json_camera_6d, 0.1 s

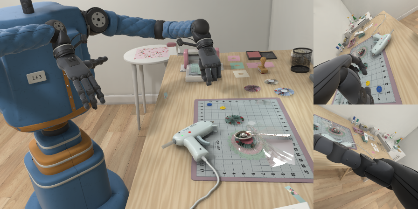R -220 -24 926, 9 89 46, 60 32 -73, 96, tips 124 1 32, 32 128 111, 6 124 121, -21 133 108. L 197 -81 1134, 11 91 40, -22 -37 90, 19, tips 17 -20 108, 26 -68 109, 6 -44 75, -13 -40 67. Camera 1316, -9 -89 -46
{"right": {"position": [-0.220, -0.024, 0.926], "rotation": [0.791, -0.340, 0.508, 0.605, 0.315, -0.731], "gripper": 0.096, "thumb": [0.124, 0.001, 0.032], "index": [0.032, 0.128, 0.111], "middle": [0.006, 0.124, 0.121], "ring": [-0.021, 0.133, 0.108]}, "left": {"position": [0.197, -0.081, 1.134], "rotation": [-0.969, 0.185, -0.166, -0.224, -0.366, 0.903], "gripper": 0.019, "thumb": [0.017, -0.020, 0.108], "index": [0.026, -0.068, 0.109], "middle": [0.006, -0.044, 0.075], "ring": [-0.013, -0.040, 0.067]}}

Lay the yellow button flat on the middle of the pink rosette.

{"right": {"position": [-0.220, -0.024, 0.926], "rotation": [0.791, -0.341, 0.507, 0.605, 0.315, -0.731], "gripper": 0.096, "thumb": [0.124, 0.000, 0.032], "index": [0.032, 0.128, 0.111], "middle": [0.006, 0.123, 0.122], "ring": [-0.020, 0.133, 0.108]}, "left": {"position": [0.220, -0.066, 1.125], "rotation": [-0.978, 0.170, -0.125, -0.185, -0.403, 0.897], "gripper": 0.016, "thumb": [0.017, -0.023, 0.107], "index": [0.026, -0.067, 0.109], "middle": [0.006, -0.044, 0.075], "ring": [-0.013, -0.040, 0.067]}}
